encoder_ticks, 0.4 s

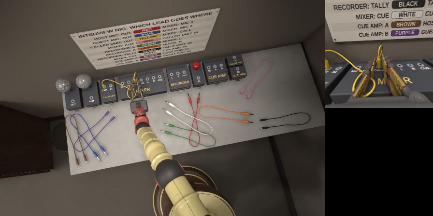R joints -39 24 81 45 -154 58 -13, 719 423 73, 96 29 -7, 29 -96 0, 21. Torso joints 196. Base. Camera 327 219 1294, 21 3 -98, 11 -99 -1
1605,2322,2970,2555,299,2712,1904,21,196,0,0,2048

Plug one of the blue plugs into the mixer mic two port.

1572,2197,3004,2664,361,2711,1858,26,196,0,0,2048
